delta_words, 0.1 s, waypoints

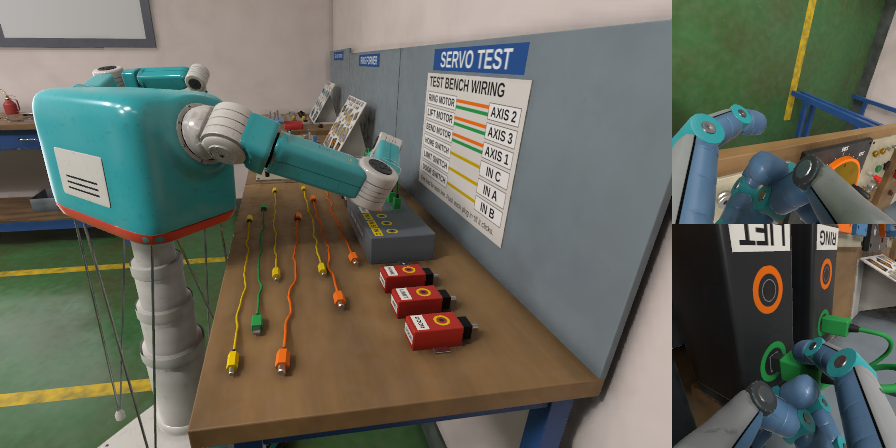R 116 347 1274, -15 56 81, 67 -55 50, 0, tips 0 26 79, 18 0 126, 0 19 126, 15 0 93. L -510 226 1482, -22 82 53, -87 -41 26, 0, tips 0 -26 79, 25 0 123, 0 -25 124, 15 0 92. Base. Camera 1256, 0 39 92, 100 0 0

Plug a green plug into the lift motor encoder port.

R down 4 tipnear 1 open 1t500498507i490501496m500488495r504500491 L left 1 tipaway 0t500503504i500500500m500500500r503500492 B500500500
